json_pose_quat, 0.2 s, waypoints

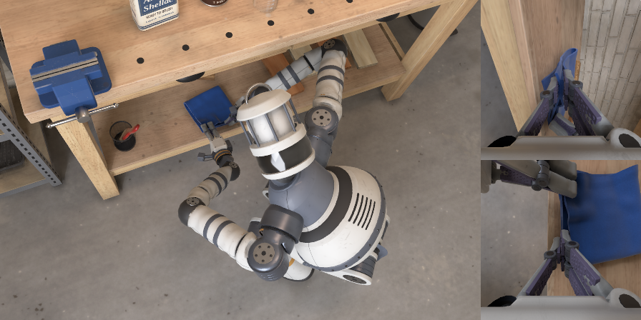R 432 -289 27, 39 21 -90, 70 -70 14, 0. L 501 -221 34, 67 -66 -34, 24 -24 94, 7. Camera 210 491 1664, 7 -37 -93, -92 -39 8
{"right": {"position": [0.432, -0.289, 0.027], "rotation": [0.019, -0.893, -0.387, -0.226], "gripper": 0.000}, "left": {"position": [0.501, -0.221, 0.034], "rotation": [0.529, 0.757, 0.314, 0.220], "gripper": 0.007}}

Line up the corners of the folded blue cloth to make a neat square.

{"right": {"position": [0.431, -0.290, 0.026], "rotation": [0.019, -0.895, -0.386, -0.224]}, "left": {"position": [0.495, -0.225, 0.034], "gripper": 0.006}}
